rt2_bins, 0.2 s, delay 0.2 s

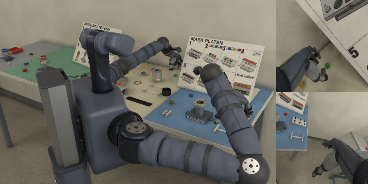R 449 -204 196, 0 0 -100, 100 0 0, 96, tips 15 -12 123, 21 106 124, 4 106 125, -13 107 122, -28 104 102. L 691 568 50, 0 0 -100, -93 -38 0, 23, tips 17 -21 106, 17 -74 108, 6 -44 74, -10 -40 66, -22 -39 60. Base. Camera -210 -916 785, 35 82 -45, 91 -42 -5

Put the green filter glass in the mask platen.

0 128 128 128 128 128 128 0 128 128 128 128 128 128 128 128 128 128 128 128 128 128 128 128 129 120 128 128 128 194 128 128 128 128 128 128 128 128 128 128 128 128 128 128 128 128 128 128
